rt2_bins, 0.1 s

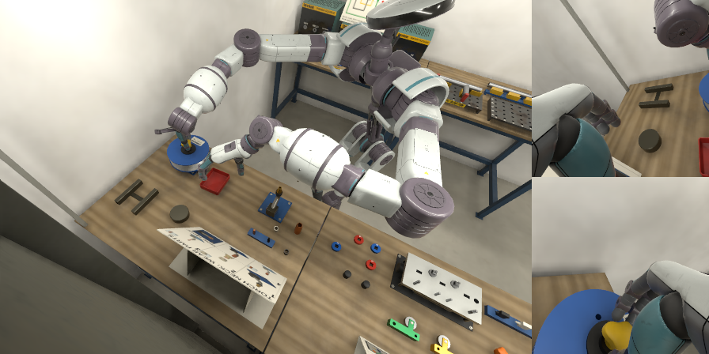R 861 -183 137, 1 1 -100, -12 -99 -1, 39, tips 19 28 153, 34 87 154, 8 87 154. L 761 155 286, 13 -2 -99, -98 17 -13, 111, tips 21 8 153, 30 -124 155, 5 -124 155. Base. Camera 848 703 1000, -26 -54 -80, -93 35 6

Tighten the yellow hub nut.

0 128 129 128 129 127 114 171 128 128 128 128 128 128 128 128 128 128 128 128 128 128 128 16 128 128 128 128 128 128 128 128 128 128 128 128
